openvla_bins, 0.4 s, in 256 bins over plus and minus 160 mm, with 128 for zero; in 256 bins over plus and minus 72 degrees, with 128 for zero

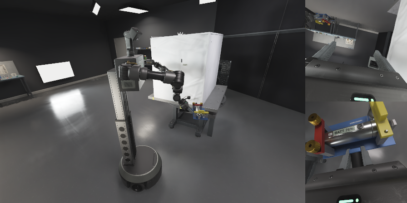R 380 94 1222, 74 66 13, -21 41 -89, 28. L 216 -379 1685, 75 58 -30, 58 -37 73, 110. Base. Camera 746, -6 -91 -41

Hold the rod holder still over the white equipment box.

128 128 128 128 128 128 0 128 128 128 128 128 128 255 190 123 110
